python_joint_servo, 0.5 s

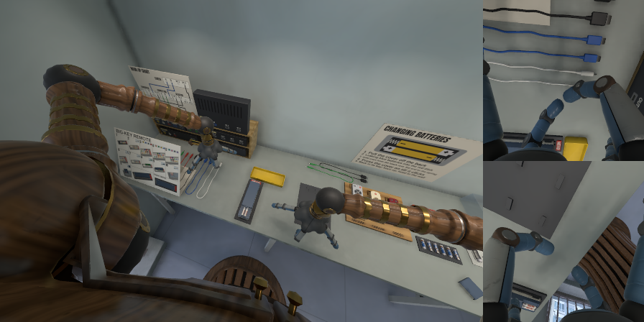R joints 53 77 -120 137 57 -79 -73, 410 -153 82, 2 2 -100, -96 28 -1, 49, tips 0 -34 164, 146 0 157, 0 34 164, -146 0 157. L joints 57 99 -127 108 87 -52 -81, 594 382 78, -1 0 -100, 64 77 -1, 7, tips 0 13 163, 146 0 158, 0 -13 163, -146 0 158. Torso joints 401. Base. Head 20 52. Camera 108 27 839, 58 21 -79, 34 -94 0
right.servo_j([0.928, 1.340, -2.098, 2.393, 1.000, -1.381, -1.279])
right.gripper.move(0.049)
right.move_thumb(0.000, -0.034, 0.164)
right.move_index(0.146, 0.000, 0.157)
right.move_middle(0.000, 0.034, 0.164)
right.move_ring(-0.146, 0.000, 0.157)
left.servo_j([1.001, 1.721, -2.224, 1.887, 1.518, -0.906, -1.418])
left.gripper.move(0.007)
left.move_thumb(0.000, 0.013, 0.163)
left.move_index(0.146, 0.000, 0.158)
left.move_middle(0.000, -0.013, 0.163)
left.move_ring(-0.146, 0.000, 0.158)
torso.move(0.401)
base.move(0.000, 0.000, 0.000)
head.move(0.349, 0.900)

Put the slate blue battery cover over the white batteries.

right.servo_j([1.216, 1.461, -2.160, 2.408, 1.024, -1.245, -1.434])
right.gripper.move(0.048)
left.servo_j([1.000, 1.721, -2.224, 1.886, 1.518, -0.907, -1.418])
left.move_middle(0.000, -0.014, 0.163)
left.move_ring(-0.145, 0.000, 0.158)
head.move(0.347, 0.900)
